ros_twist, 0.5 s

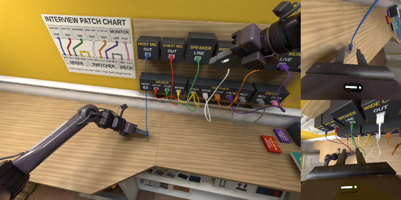R 488 -225 463, 57 42 -71, -2 -86 -52, 30. L 512 26 63, 9 -73 -67, -60 -58 55, 35. Base. Head -2 44. Camera 137 -4 660, 72 -3 -70, -4 -100 0

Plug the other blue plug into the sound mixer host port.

right_twist: {linear: {x: 0.000, y: 0.000, z: 0.000}, angular: {x: 0.00, y: 0.00, z: 0.00}}
right_gripper: {position: 0.030}
left_twist: {linear: {x: 0.002, y: -0.018, z: -0.016}, angular: {x: 0.00, y: 0.00, z: 0.00}}
left_gripper: {position: 0.032}
cmd_vel: {linear: {x: 0.000, y: 0.000}, angular: {z: 0.000}}
head: {pan: 0.00, tilt: 0.00}
